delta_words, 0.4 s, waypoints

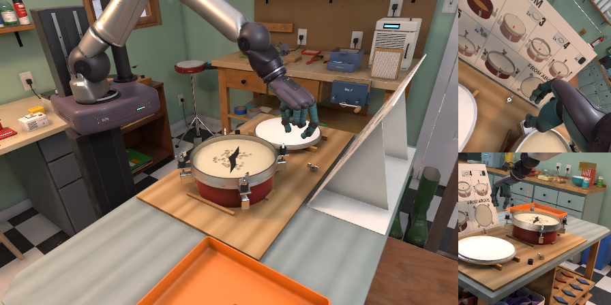R 152 328 667, 0 100 0, 80 0 -60, 30, tips 15 24 124, 24 69 125, 7 70 126, -10 40 66, -22 39 59. Base. Camera 469, -2 50 87, 100 5 0

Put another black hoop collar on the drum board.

R left 21 near 4 cw 29 open 1t500499500i500501500m500501500r500500499l500500500 B500500500
